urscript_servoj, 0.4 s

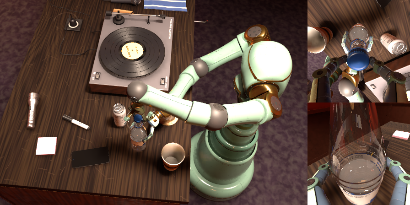R joints 64 -13 -65 67 11 -36 128, 501 257 120, 67 69 -26, 72 -70 0, 63, tips 0 -37 96, 0 37 97. L joints 127 32 -120 51 118 -99 159, 500 255 247, 0 0 -100, 82 -57 0, 26, tips 0 18 96, 0 -19 96. Torso joints 365. Camera 430 765 1217, 2 -51 -86, -100 -9 3
servoj([1.1084, -0.2207, -1.1295, 1.1714, 0.1863, -0.6219, 2.2312]) # right
rq_move(61) # right
set_thumb([0.000, -0.037, 0.096]) # right
set_index([0.000, 0.037, 0.097]) # right
servoj([2.2225, 0.5520, -2.0918, 0.8852, 2.0608, -1.7256, 2.7762]) # left
rq_move(175) # left
set_thumb([0.000, 0.018, 0.096]) # left
set_index([0.000, -0.019, 0.096]) # left
set_torso([0.365])

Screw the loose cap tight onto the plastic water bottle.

servoj([1.1085, -0.2196, -1.1295, 1.1715, 0.1873, -0.6209, 2.2305]) # right
rq_move(84) # right
set_thumb([0.000, -0.034, 0.096]) # right
set_index([0.000, 0.035, 0.098]) # right
rq_move(220) # left
set_thumb([0.000, 0.008, 0.093]) # left
set_index([0.000, -0.004, 0.092]) # left
